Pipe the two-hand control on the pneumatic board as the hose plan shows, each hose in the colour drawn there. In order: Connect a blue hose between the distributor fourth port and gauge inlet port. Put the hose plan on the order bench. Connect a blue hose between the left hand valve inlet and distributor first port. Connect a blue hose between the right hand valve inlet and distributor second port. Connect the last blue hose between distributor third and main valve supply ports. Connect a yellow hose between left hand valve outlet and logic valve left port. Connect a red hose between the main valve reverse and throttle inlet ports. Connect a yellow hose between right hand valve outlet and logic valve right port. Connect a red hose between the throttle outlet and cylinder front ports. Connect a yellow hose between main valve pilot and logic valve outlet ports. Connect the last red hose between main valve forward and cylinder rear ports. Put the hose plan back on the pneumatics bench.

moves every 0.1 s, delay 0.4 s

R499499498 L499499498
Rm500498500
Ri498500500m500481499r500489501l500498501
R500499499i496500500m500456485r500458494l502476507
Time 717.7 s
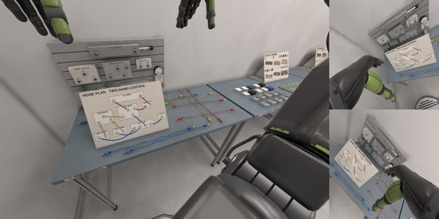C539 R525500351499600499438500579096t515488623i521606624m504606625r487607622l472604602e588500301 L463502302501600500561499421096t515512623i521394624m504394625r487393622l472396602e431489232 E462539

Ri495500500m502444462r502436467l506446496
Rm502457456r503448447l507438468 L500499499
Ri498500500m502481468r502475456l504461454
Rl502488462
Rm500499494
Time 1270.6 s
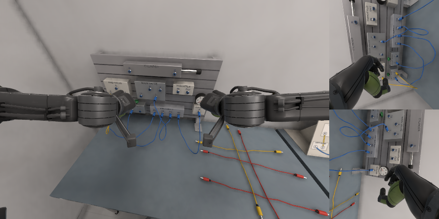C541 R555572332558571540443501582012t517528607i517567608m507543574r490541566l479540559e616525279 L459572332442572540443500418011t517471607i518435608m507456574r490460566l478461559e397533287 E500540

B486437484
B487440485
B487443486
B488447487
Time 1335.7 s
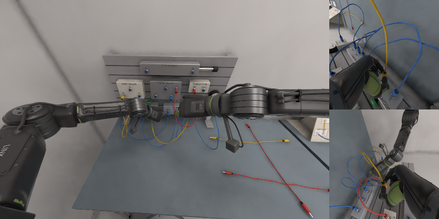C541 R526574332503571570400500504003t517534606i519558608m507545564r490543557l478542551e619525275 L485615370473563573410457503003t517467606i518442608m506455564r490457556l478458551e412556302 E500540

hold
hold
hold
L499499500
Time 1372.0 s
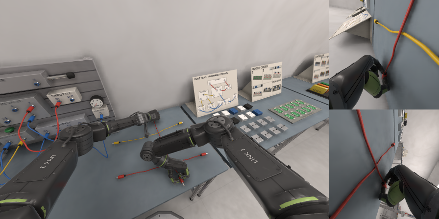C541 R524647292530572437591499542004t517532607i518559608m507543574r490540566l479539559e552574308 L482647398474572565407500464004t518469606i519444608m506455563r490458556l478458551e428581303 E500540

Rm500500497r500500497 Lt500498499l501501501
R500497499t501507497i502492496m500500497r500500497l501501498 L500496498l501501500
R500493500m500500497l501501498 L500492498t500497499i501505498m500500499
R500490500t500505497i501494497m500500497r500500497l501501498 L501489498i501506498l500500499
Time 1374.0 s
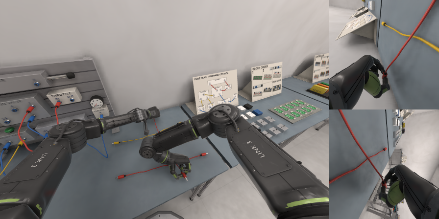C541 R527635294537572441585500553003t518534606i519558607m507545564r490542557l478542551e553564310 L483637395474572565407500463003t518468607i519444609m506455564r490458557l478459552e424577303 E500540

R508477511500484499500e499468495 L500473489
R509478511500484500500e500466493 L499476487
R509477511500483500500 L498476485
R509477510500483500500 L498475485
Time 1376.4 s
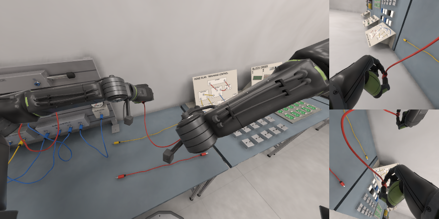C541 R539581321564571529457502590003t517534606i519558607m507545564r490542557l478542551e582506291 L477579361470571563408494462003t518468607i519444609m506455564r490458557l478459552e399544292 E500540

R497485504499484500500t500503498i501494497 L496482479499499503500
R497484504500484500500t500504498i501493497r499500499 L497482479499500503500
R498485505500484500500t500505497i501493496 L496482479498500503500
R497485505499484500500t501506497i502492495 L496482479498500504500
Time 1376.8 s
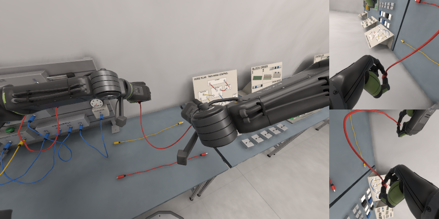C541 R537575324556571543437503577003t517533606i518558607m507545563r490543557l478542551e593507286 L474572352467571562408490463003t518468607i519444609m506455564r489457557l478458552e397540289 E500540

R497486505499484500500t501507497i502491495 L496483479499500504500
R497486504500484500500e519507485 L497483480499500503500e499486493
R498486504500485500500t500509496i501490495 L497484481499500503500
R498487503500487500500 L497486483t500498498
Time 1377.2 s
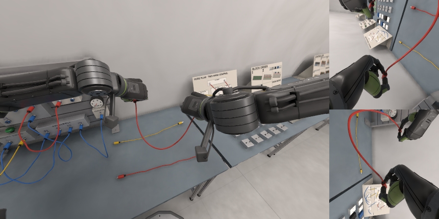C541 R535569327545571555420504560003t517533606i518558608m507545563r490543556l478542551e604510280 L472565344464571560408485463003t517468607i519444609m506455564r489457557l478458552e395535287 E500540

R498490503500491500500 L498490487499500502500
R498494502500494500500t500508496i502491495 L498494492
Rt500505498i501493497m500501499
Rt500503498i501495497m500501500
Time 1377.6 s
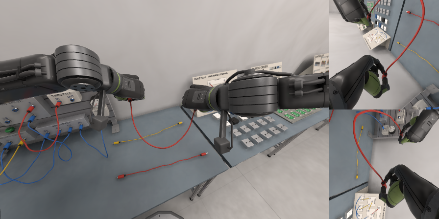C541 R533563329532571563409505541003t517533607i518558608m507545563r489543556l478542551e612513274 L471558336461570560409480463003t517468607i519444609m506455564r489457557l478458552e394530284 E500540

hold
Rm500500501
hold
hold
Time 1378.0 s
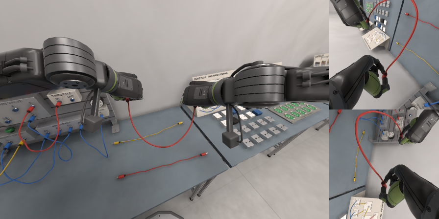C541 R532561331527571565406505534003t517533607i518558608m507545563r489543556l478542551e615515272 L470557333460570559409479464003t517468607i519444609m506455564r489457557l478458552e394528283 E500540

R500499498
R500500498499500500500
hold
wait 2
B499505505
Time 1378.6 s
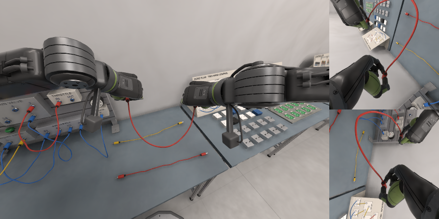C541 R532561330527571565406505534003t517533607i518558608m507545563r489543556l478542551e615515272 L470557333460570559409479464003t517468607i519444609m506455564r489457557l478458552e394528283 E500540

B498514514
B497526525
L493500498 B495538536
B493547545
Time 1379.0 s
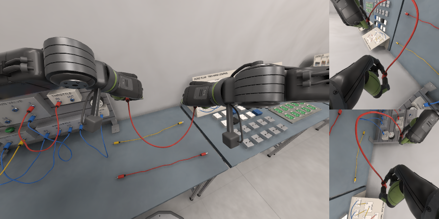C541 R532562330527572564406505534003t517533607i518558608m507545563r489543556l478542551e615515272 L470557333460570559409479464003t517468607i519444609m506455564r489457557l478458552e394528283 E500540

B492553551
B491557555
L503498497500500500500 B490557555
L503498498 B491555553
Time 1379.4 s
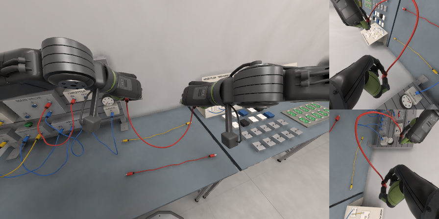C541 R531562330526572564406504534003t517533607i518558608m507545563r489543556l478542551e608514274 L469556333459570559410478463003t517468607i519444609m506455564r489457557l478458552e387528280 E500540

L503498498 B492550549
R502499499 B493543543
B495534533
B497523522
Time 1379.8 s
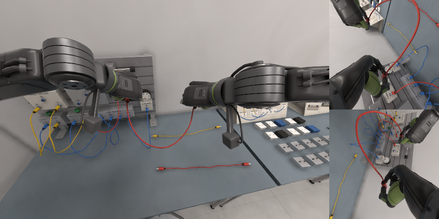C541 R533562330527572564406505534003t517533607i518558608m507545563r489543556l478542551e616515272 L470557333460570559409479463003t517468607i519444609m506455564r489457557l478458552e395528282 E500540

B499511510
hold
hold
hold
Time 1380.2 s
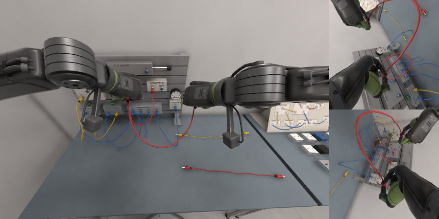C541 R533561330527571564406505534003t517533607i518558608m507545563r489543556l478542551e617515272 L471557333460570559409479463003t517468607i519444609m506455564r489457557l478458552e396528283 E500540

hold
hold
hold
hold
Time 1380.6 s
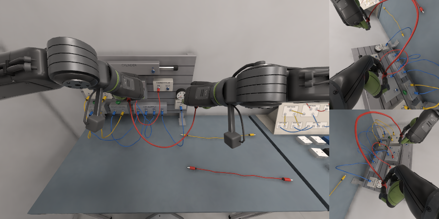C541 R533562330527572564406505534003t517533607i518558608m507545563r489543556l478542551e615515272 L471557333460570559409479464003t517468607i519444609m506455564r489457557l478458552e395527283 E500540

hold
hold
hold
hold
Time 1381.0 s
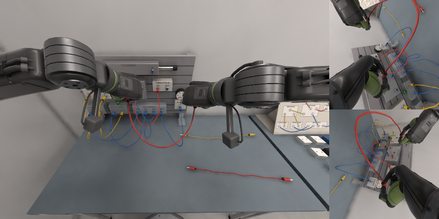C541 R532561330527572564406505534003t517533607i518558608m507545563r489543556l478542551e615515273 L470557333460570559409479463003t517468607i519444609m506455564r489457557l478458552e394528283 E500540

R496500503500498500500 L498499500
R493502508500496501500 L498498501500501500500
R490504514501495502500 L497497503500502500500
R488505517501494502500 L496497504500503500500
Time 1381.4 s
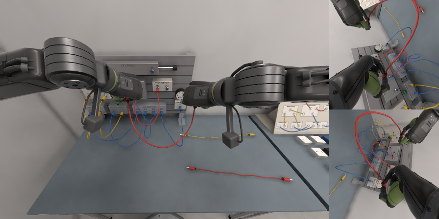C541 R532562330527572564406505534003t517533607i518558608m507545563r489543556l478542551e614515272 L470557333460570559409479463003t517468607i519444609m506455564r489457557l478458552e394528283 E500540

R485505519501492502500 L495497504500503500500
R484505521501491502500 L495497504500503500500
R484506522501491503500 L495496504500503500500
R484507522501491503500t500504498i502493496 L495496504501503500500
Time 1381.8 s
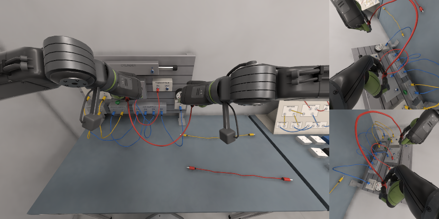C541 R530563334523572566404503529003t517533607i518558608m507545563r489543556l478542551e614516275 L470556334461570559409479465003t517468607i519444609m506455564r489457557l478458552e393528282 E500540

R485506522501491503500t500505498e489505514 L495497505501503500500
R485506523500491502500t500506497i501492495 L496497505500502500500
R485507523500492502500t500503499i500495497m500500499 L496496505500502500500
R486508523499494502500t500504498i501494496 L495496505500503500500
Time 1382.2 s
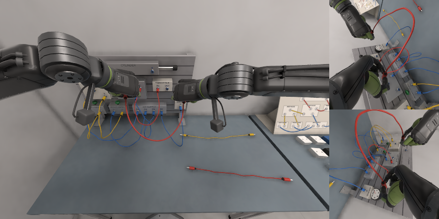C541 R524565342514572568402501519003t517533607i518558608m507545563r489543556l478542551e611519281 L468556336463570561408479468003t517468607i519444609m506455564r489457557l478458552e392530281 E500540

R486508524498495501500t500503499i501494497 L495496504500503500500
R486507524498496500500 L495496504500503500500
R488507521498496500500m500500501 L496497504500503500500
R490506519498497501500 L497497504500502500500
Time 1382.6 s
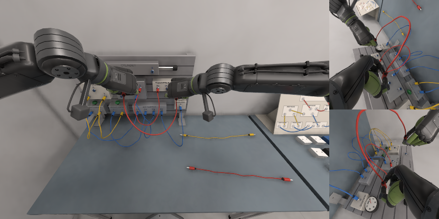C541 R515569354502572569400497505003t517533607i518558608m507545563r489543556l478542551e606521287 L466554339466570563406479472003t517468607i519444609m506455564r489457557l478458552e390531280 E500540

R492504514498498501500t500504498 L498497502500502500500
R495502509499498500500t500503498 L499498501
R498501503
hold
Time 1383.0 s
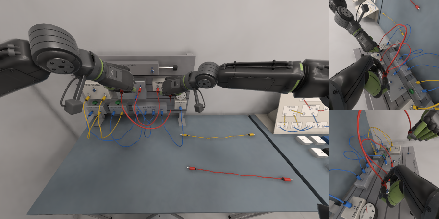C541 R509573364497574567400497498003t517533607i518557608m507545563r489543556l478542551e599525294 L464553341468570564405479477003t517468607i519444609m506455564r489457557l478458552e389533278 E500540

hold
hold
hold
hold
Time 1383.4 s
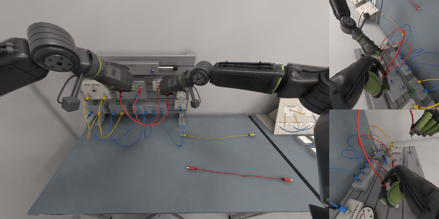C541 R507575369495576565400497496003t517533607i518557608m507545563r489543556l478542551e595528298 L463553342470570564405479478003t517468607i519444609m506455564r489457557l478458552e388533278 E500540

R501498500
hold
hold
hold
hold
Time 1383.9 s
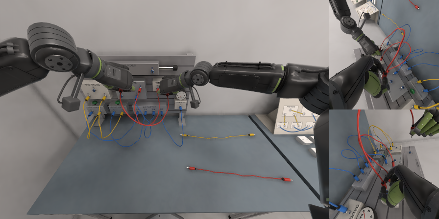C541 R507575369495576565400497496003t517533607i518557608m507545563r489543556l478542551e595528298 L463553342470570565405479478003t517468607i519444609m506455564r489457557l478458552e388533278 E500540

R500499500
R500498502
R501498503499500500500
R501498504
R501499504499499500500
R501499503
R501499501
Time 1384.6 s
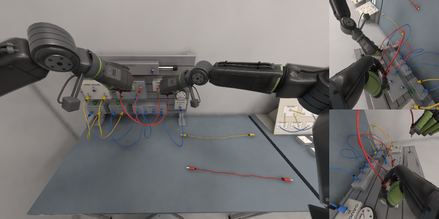C541 R506574370495576565400497496003t517533607i518557608m507545563r489543556l478542551e595529298 L463553342470570565405479478003t517468607i519444609m506455564r489457557l478458552e388533278 E500540

R500498501
R500498501
R501499501 Lt501498499
R501499501
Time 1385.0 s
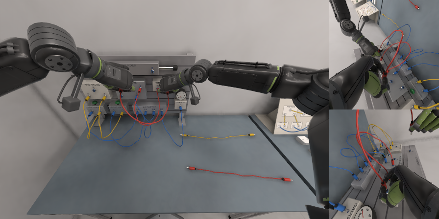C541 R507574372494577564400497495003t517533607i518557608m507545563r489543556l478542551e594531299 L463553342470570565405479478003t517468607i519444609m506455564r489457557l478458552e388533278 E500540

R501499501
R500499501
R500499502
R500499502t499504498e497500501
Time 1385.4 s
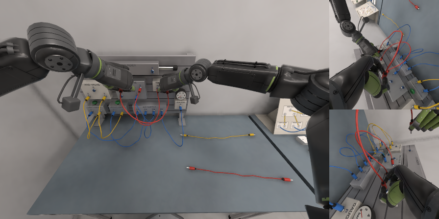C541 R507574373494577564400497495003t517533607i518557608m507545563r489543556l478542551e593531300 L463553342470570565405479478003t518468607i519444609m506455564r489457557l478458552e388533278 E500540

R500499502
R500498502t499505498
R500499499t500506497i502492496
Rt500507497m500500499
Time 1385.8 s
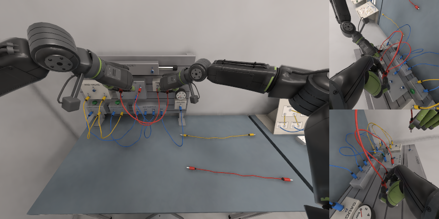C541 R506574374494577564400497495003t517533607i518557608m507545563r489543556l478542551e593532300 L463553343470570565405479478003t519468607i519444609m506455564r489457557l478458552e388533278 E500540

Ri502492495
hold
hold
hold
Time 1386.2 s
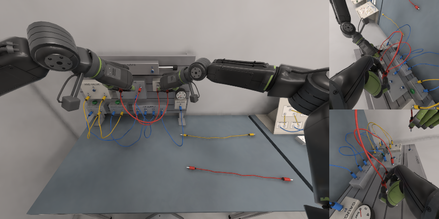C541 R507574375494577564400497495003t518533607i518557608m507545563r489543556l478542551e592531301 L463552343470570565405479478003t519468607i519444609m506455564r489457557l478458552e388533278 E500540

Rt500508496i501491495
R500499499t500514493i501487492m500500501
R500499500t501518490i502483489
R500499501
R499499502t501519489i501483488
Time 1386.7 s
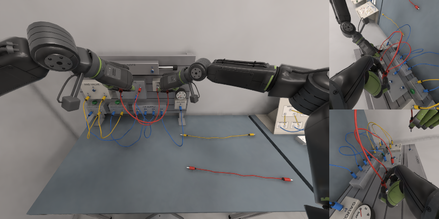C541 R507574374494577564400497495003t518533607i520557608m507545562r489543556l478542551e593531300 L463553343470570565405479478003t519468607i519444609m506455564r489457557l478458552e388533278 E500540

R499499504m500500499
R500499504
hold
R501498504
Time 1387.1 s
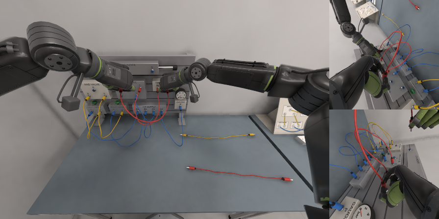C541 R507574375494577564400497495003t517533607i520557608m507545563r489543556l478542551e592531301 L463552343470570565405479478003t519468607i519444609m506455564r489457557l478458552e388533278 E500540

R501499505
R501499505
R501499506 L500500500t499498497i500506497
R501499507
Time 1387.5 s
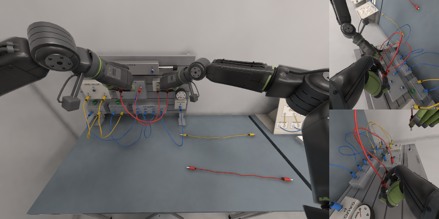C541 R506574376494577564400497495003t518533607i519557608m507545562r489543556l478542551e592532301 L463553343470570565405479478003t519468607i519444609m506455564r489457557l478458552e388533278 E500540

R501499507
R501499507
R501499507
R501499506
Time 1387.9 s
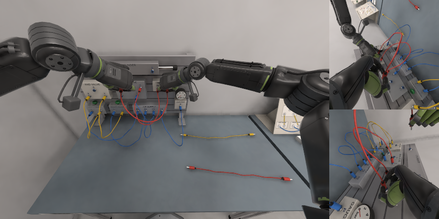C540 R506574377494577564400497495003t519533607i519557607m507545562r489543556l478542551e591532302 L463553343470570565405479478003t518468607i519444609m506455564r489457557l478458552e388533279 E500540

R501499506
R501499507
R501499508
hold
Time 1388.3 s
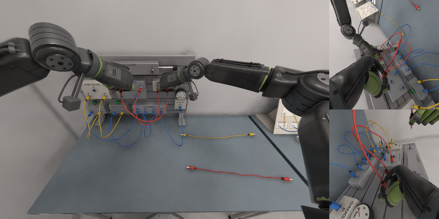C541 R506574378494577564400497495003t519533607i519556607m507545562r489543556l478542551e591533302 L463553343470570565405479478003t518468606i518444609m506455564r489457557l478458552e388533279 E500540

Rt500520488i503483489
hold
R501499507
R501499506
R501499505
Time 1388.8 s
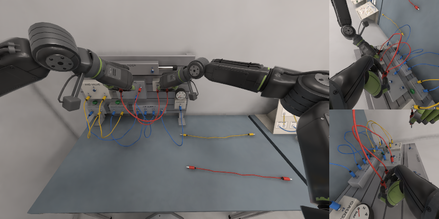C540 R506574378494577564400497495003t520533607i519556607m507545562r489543556l478542551e590534303 L463553343470570565405479478003t518468606i518444609m506455564r489457557l478458552e388533279 E500540

R502499503
R502499502
R501499501
R501499500
R501499498
R501499497
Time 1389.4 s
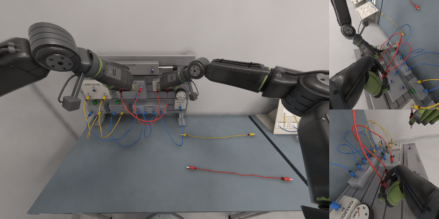C540 R506574378494577564400497495003t520533607i519557607m507545562r489543556l478542551e591533303 L463553343470570565405479478003t518468606i518444609m506455564r489457557l478458552e388533279 E500540

R501499496t500519489i503484490
R501499495t500514492i502487493r500501499l500500499
R501499495t500513493i502488493
Rt501515491i503486491
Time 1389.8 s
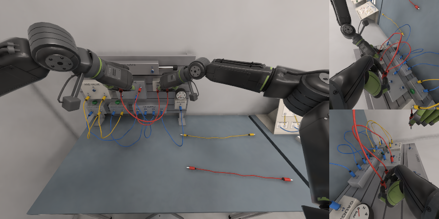C541 R506574377494577564400497495003t519533607i519557608m507545562r489543556l478542551e591533301 L463553343470570565405479478003t518468606i518444609m506455564r489457557l478458552e388533278 E500540

Rt501517490i502484489
Rt502519489i502483488 Lt498498498
Rt503517490i503484489
Rt501507496i501493496
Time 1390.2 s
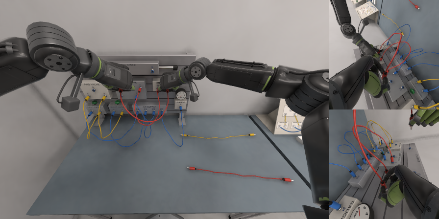C541 R507574376494577564400497495003t518533607i520557608m507545562r490543555l478542550e592532300 L463553342470570565405479478003t518468606i518444609m506455564r489457557l478458552e388533277 E500540

R500498498t500499500i500501500
Rt500497501i500503500
Rt500495501i500505500
Rt500495499i499507499m500499504r500498504l501498502
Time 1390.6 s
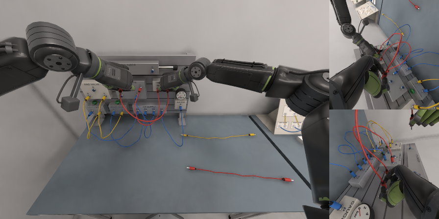C541 R507574376494577564400497495003t517533607i519557609m507545562r490543555l478542550e592532300 L463553342470570565405479478003t517468606i518444609m506455564r489457557l478458552e388533277 E500540

Rt500498498i499505499m500498507l501498505
Rt500501499m500499508r500498507l500499504
Rt500503500i499500500m499499507r500499504l501499506
R501499499t500502500i500499500m499500505
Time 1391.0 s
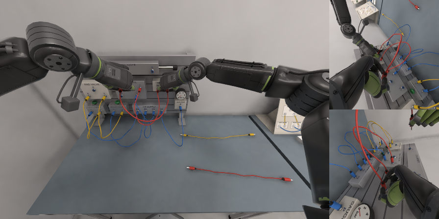C541 R507574376494577564400497495008t517529608i519561609m507545562r490543555l478542550e592532301 L463553342470570565405479478003t517468606i518444609m506455564r489457557l478458552e388533278 E500540

Rr500500502l501499504
Rr500500502
R501495497r500500502
R501489496m500500501r500500502
